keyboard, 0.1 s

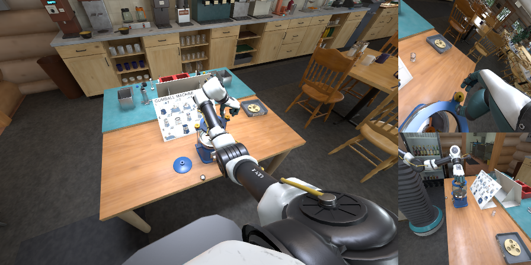R 153 537 608, 0 100 0, 92 0 39, 41, tips 16 18 124, 24 75 125, 6 74 126, -10 41 64, -22 39 59. Base. Head -25 48. Camera 839, 0 75 67, 100 0 0

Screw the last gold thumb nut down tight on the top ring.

> r4 q4 x1 thumb -1 1 0
